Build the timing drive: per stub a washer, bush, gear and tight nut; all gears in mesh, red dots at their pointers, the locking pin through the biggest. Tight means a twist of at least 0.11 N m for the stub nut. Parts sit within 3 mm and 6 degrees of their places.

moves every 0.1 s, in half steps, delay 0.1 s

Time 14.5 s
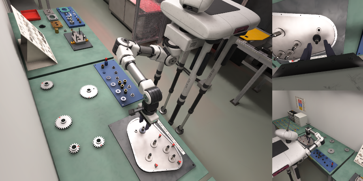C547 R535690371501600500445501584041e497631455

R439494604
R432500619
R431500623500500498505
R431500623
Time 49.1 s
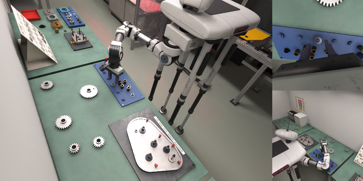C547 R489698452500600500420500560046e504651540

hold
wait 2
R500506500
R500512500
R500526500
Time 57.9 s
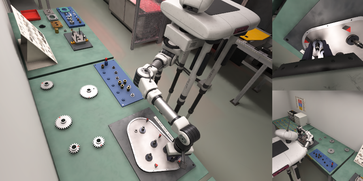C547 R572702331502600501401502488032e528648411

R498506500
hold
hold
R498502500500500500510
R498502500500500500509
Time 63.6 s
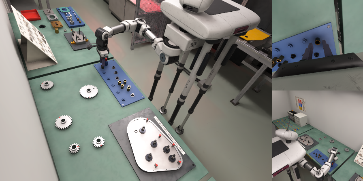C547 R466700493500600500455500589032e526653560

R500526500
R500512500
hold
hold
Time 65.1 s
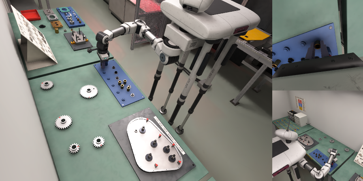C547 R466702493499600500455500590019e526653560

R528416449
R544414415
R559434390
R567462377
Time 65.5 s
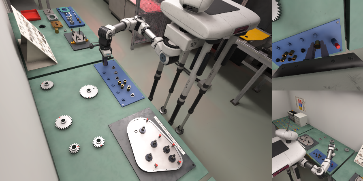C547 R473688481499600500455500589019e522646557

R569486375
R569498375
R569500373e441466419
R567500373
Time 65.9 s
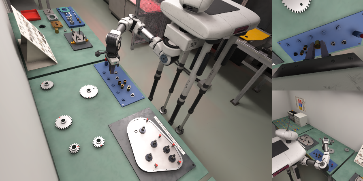C547 R488685453500600501455499589019e508637540

R569500373498502500500
R567500375
R569500375
R569500373
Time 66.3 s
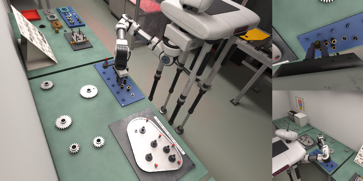C547 R502685429500600500456500590019e497631518

R569502373e460500362
R569502373e466512357
R567502375
R569500375
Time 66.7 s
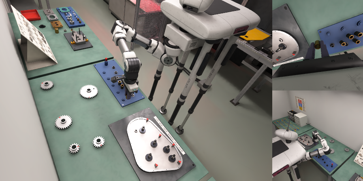C547 R514685407500600501456500590019e492631497

R569498375500500502500
R567500379
R562502384
R552506403
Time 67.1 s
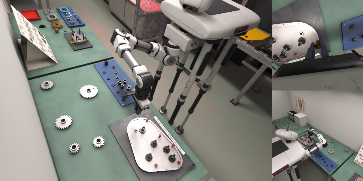C547 R530685380500600501456499590019e495629462

R539508424
R524512450498502500500
R513512471
R505510489
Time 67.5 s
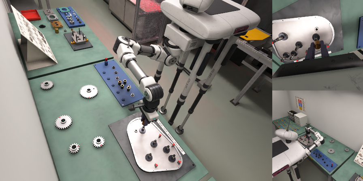C547 R536687369500600501457499590019e499630451

hold
R500502500
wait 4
R500504500
R498508500498500500500
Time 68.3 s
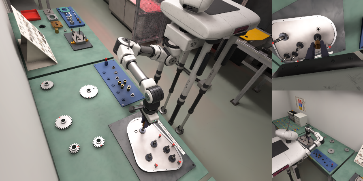C547 R536688368500600501457500590019e499631450

R500516502
R500520502
R500524500
R500526500
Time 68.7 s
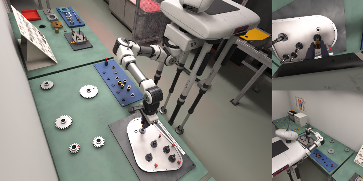C547 R536691368500600500457500590019e498633450

R500528500
R500526500
R500526500
R500524500
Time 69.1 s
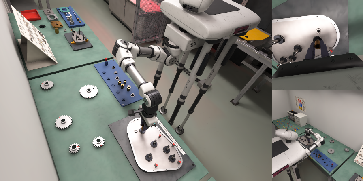C547 R536697368500600500457500590019e497636450

R500518500
R500510500
hold
hold
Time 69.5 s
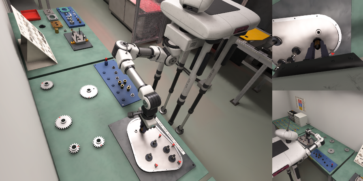C547 R536700368500600500457500590019e497637450

R500502500500500500510
R500502500500500500508
hold
hold
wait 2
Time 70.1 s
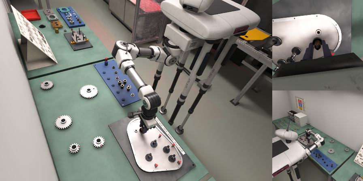C547 R536700368500600500457500590027e497637450

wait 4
R500484500
R500468500
R498448502
R497440510500498500500
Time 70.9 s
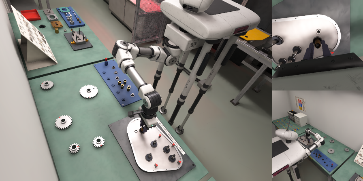C547 R536696368500600500457501590027e498634450

R490454533500494500500
R482480566502490500500
R470496601502486498500
R463498627500482498505e469496627
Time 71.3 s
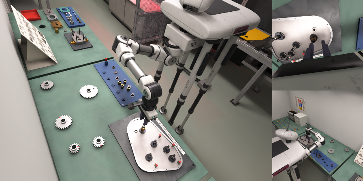C547 R534688377500600500453500588027e494631462

R459500640500478500500
R461500644500478500500
R461500642502478500500
R461500642502478498500
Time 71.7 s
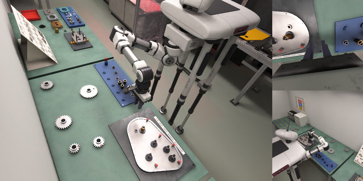C547 R526688404500600499441501580032e491633492

R461500642502478498500
R462502636502480498500
R466512617502484500500
R473522593502486500500
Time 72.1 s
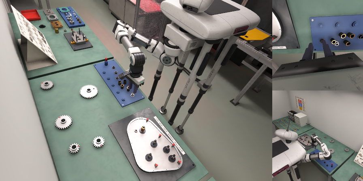C547 R519688429500600499431501572032e494638515

R483532562502490500500
R490536537
R496528516
R497518506
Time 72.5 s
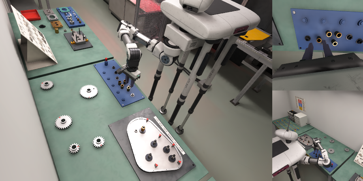C547 R515695443500600499426500567032e500647532

hold
hold
hold
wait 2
R502508500500498500500
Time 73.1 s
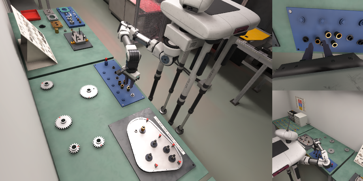C547 R514696443500600500426500567032e500647532

R502516500
R502532500
R500542500
R500540502
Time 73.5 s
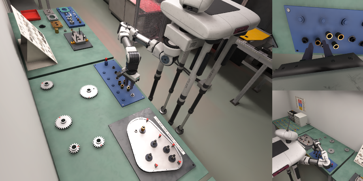C547 R515702443500600500425500566032e499650532

R500526502
R500512500
hold
hold
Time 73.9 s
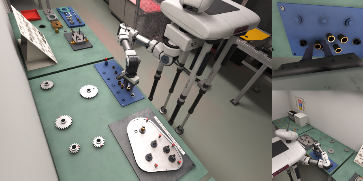C547 R515705443500600500425500566032e499652532

R500500500500500500468
hold
hold
hold
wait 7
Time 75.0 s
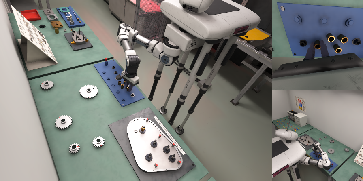C547 R515705443500600500425500566019e499652532

hold
R500486498
R503470492
R511440471500502500500
R521418444
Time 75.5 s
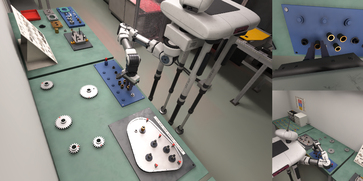C547 R516699441500600500426500567019e498648530

R533418409500502500500
R542436384500504500500
R550464369e470446347
R550486367498504500500e484456347
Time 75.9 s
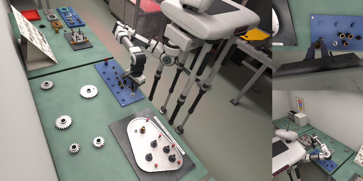C547 R523686420500600501427500568019e491636504

R550500367498504500500
R550502367498506500500
R550502365
R550502365498504502500
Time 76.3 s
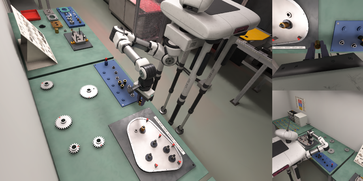C547 R534686394501600501429500571019e492631474

R548502367498504502500
R548502367498506502500
R545502370
R545502378498504500500
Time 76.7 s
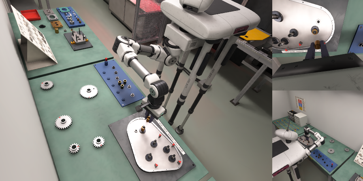C547 R544686367500600501431500573019e501631446

R536506398498504500500
R528508419
R516512448
R507512471
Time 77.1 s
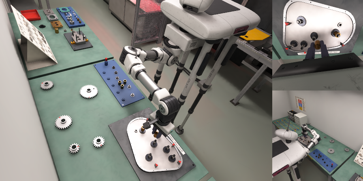C547 R550687351501600500433500574019e510633431

R501510488
hold
hold
hold
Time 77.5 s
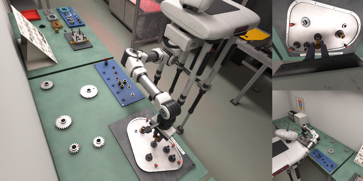C547 R551688349500600500433500574019e511634430

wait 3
R498504502
R496510502
R496516502
R500522500
R500526500
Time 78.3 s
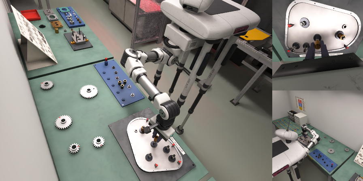C547 R550690349500600500433500574019e510636430

R500526500
R500526500
R500526500
R498528500
